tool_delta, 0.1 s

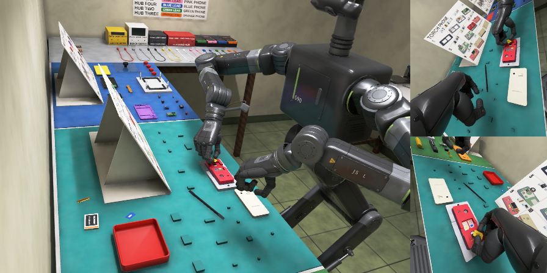R 99 605 965, 20 98 -8, -47 2 -88, 3, tips 18 33 107, 19 58 108, 6 44 69, -10 41 62, -21 40 56. L 181 526 700, 0 100 0, 89 0 -46, 4, tips 17 -33 107, 18 -61 108, 6 -43 74, -10 -40 66, -21 -39 59. Base. Camera 634, 6 47 88, 99 -12 0

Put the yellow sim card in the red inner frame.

R512504502496500519498t501501498i500498498m500500500r500500501l501500500 Lt500500500i499500500m500500500r500500500l500500499
